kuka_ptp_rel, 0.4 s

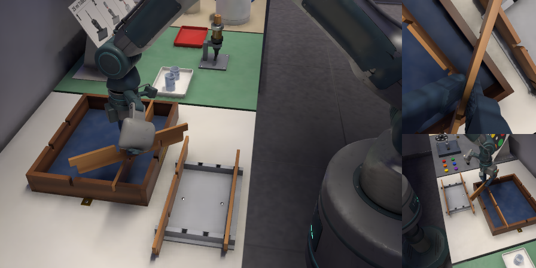R joints 1 44 93 1 43 -46, 623 -5 960, -1 1 -100, -70 71 1, 7. Torso joints 266. Camera 242 648 1597, 23 -74 -63, -95 -31 1

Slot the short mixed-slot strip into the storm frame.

PTP_REL {A1 0.67, A2 9.45, A3 -18.18, A4 -0.06, A5 8.25, A6 26.79}
GRIP(0.0)
